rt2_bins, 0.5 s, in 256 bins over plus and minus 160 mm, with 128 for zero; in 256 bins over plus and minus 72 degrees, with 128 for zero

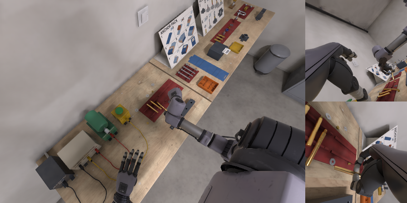R 336 -473 893, -23 -47 -85, 88 -48 2, 0, tips 16 36 108, 22 55 109, 5 45 64, -12 42 58, -28 39 53. L 276 -42 994, 31 -85 -43, -15 40 -91, 96, tips 15 12 123, 26 -105 124, 5 -106 125, -16 -106 122, -40 -102 103. Base. Head -52 63. Camera 200 -49 1669, 28 -36 -89, -78 -62 0

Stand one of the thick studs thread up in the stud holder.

0 114 115 131 111 126 149 255 128 128 128 128 128 128 128 128 128 128 128 128 128 128 128 128 128 128 128 128 128 0 128 128 128 128 128 128 128 128 128 128 128 128 128 128 128 128 128 128 128 128
